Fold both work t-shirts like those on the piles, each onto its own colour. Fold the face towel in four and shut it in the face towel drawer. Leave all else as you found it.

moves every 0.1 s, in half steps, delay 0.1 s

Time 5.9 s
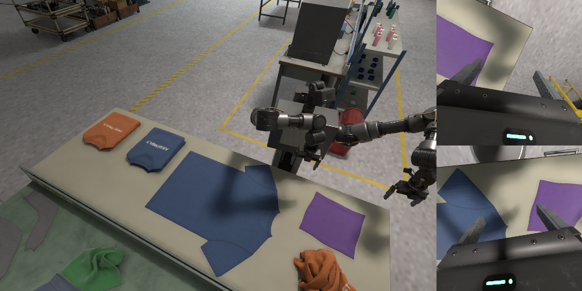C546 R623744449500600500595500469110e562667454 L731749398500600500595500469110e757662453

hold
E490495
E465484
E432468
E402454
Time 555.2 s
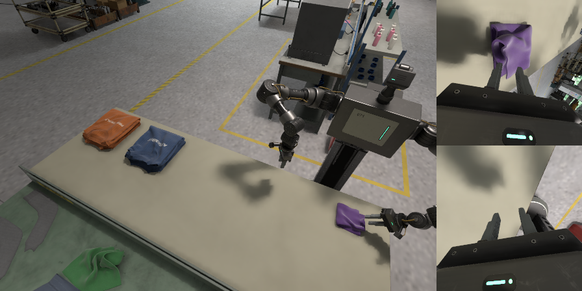C546 R601762467500600500499500600040e572668515 L705780389450580534443440556032e796697367

L507482496481494464504e437446481
L504486495481494464500
L502488496482494466500
L498490501481492467500
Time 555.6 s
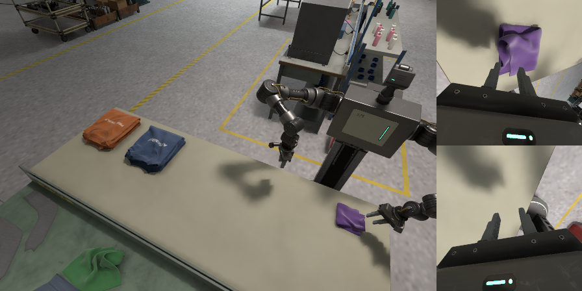C546 R601762467500600500499500600040e572668515 L706777388467592522430460560036e783688364

L497494502481492467504
L495496503484494472500
L495498503488494479500
L497500502
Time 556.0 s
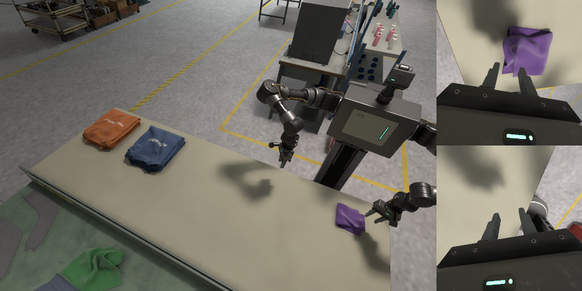C546 R601762467500600500498500600040e572668515 L705776389485598510421482559040e767682364

hold
hold
hold
hold
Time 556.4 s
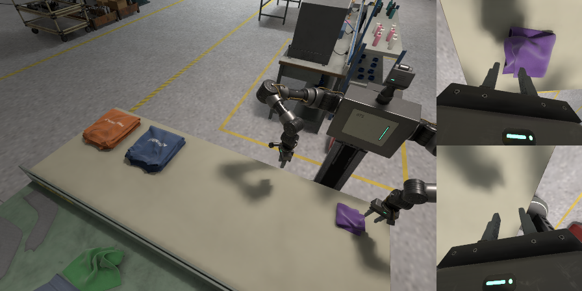C546 R601762467500600500498500600040e572668515 L705776389488599508420486558040e765681364

hold
hold
L498498501
hold
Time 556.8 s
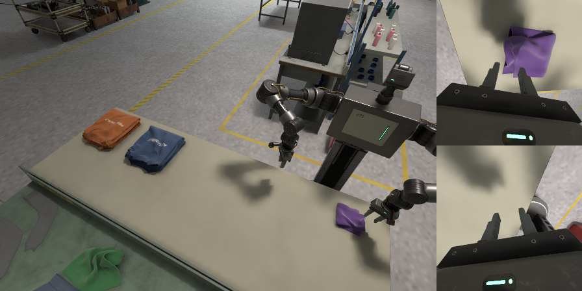C546 R601762467500600500499500600040e572668515 L705776389488599508420486558040e765681364

hold
hold
L497504507498500497510
L493508514497498495529
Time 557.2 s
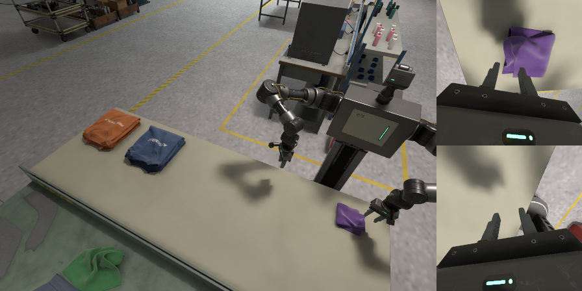C546 R601762467500600500499500600040e572668515 L704776389489599508420486559041e764681364

L485516524497496495500
L481524529497496495527
L481532529497496495500
L483536525
